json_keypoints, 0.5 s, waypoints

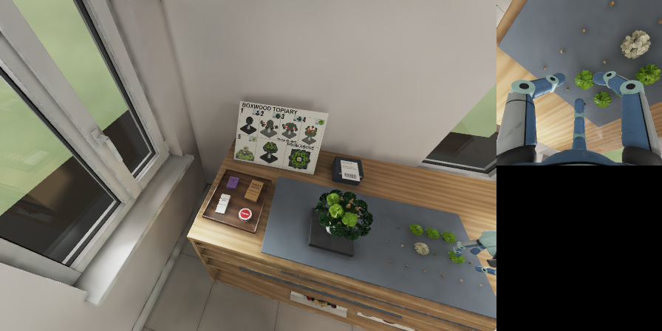R 451 -432 866, 0 0 -100, 94 34 0, 50, tips 0 -33 146, 29 16 147, -28 17 146. Base. Head 15 48. Camera 49 230 1571, 64 17 -75, 26 -97 0
{"arm": {"points": [451.0, -433.0, 986.5, 418.1, -444.3, 866.5, 483.7, -420.5, 866.5], "thumb": [0.0, -32.9, 146.1], "index": [28.5, 16.2, 146.8], "middle": [-28.4, 16.6, 146.4]}, "base": [0.0, 0.0, 0.000], "head": [0.261, 0.839]}

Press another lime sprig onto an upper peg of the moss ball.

{"arm": {"points": [448.5, -432.2, 988.4, 415.4, -444.2, 868.5, 480.7, -420.5, 868.3], "thumb": [0.0, -32.2, 146.1], "index": [28.4, 16.1, 146.8], "middle": [-28.7, 16.6, 146.3]}, "base": [18.6, 0.0, -0.001]}
